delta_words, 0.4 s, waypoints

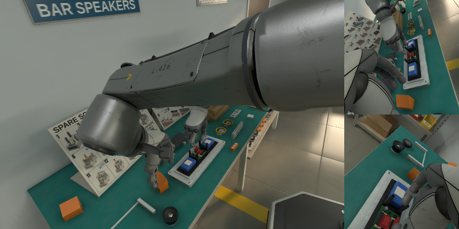R 57 480 596, 0 100 0, -64 0 -77, 20, tips 16 26 122, 17 76 123, 7 47 80, -11 43 71. L -64 347 333, 0 100 0, -30 0 -95, 66, tips 12 -10 134, 26 -92 135, 7 -92 135, -11 -44 71. Base. Camera 565, -5 49 87, 99 11 0

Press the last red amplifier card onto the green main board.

R down 2 near 1 tipaway 1 tipleft 1 open 1t500500500i500501500m500500501r500500501 L right 0 open 1t500500500i500500500m500500500r500500500 B500500500
